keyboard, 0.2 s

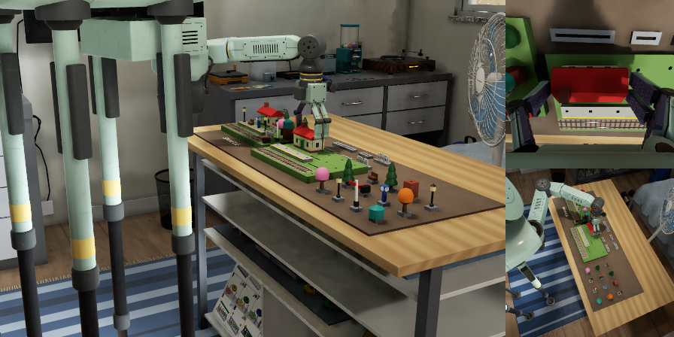R 164 404 1699, 0 100 0, 47 0 -88, 108. Base. Camera 478, 0 29 96, 100 0 0

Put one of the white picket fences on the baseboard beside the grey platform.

> r15
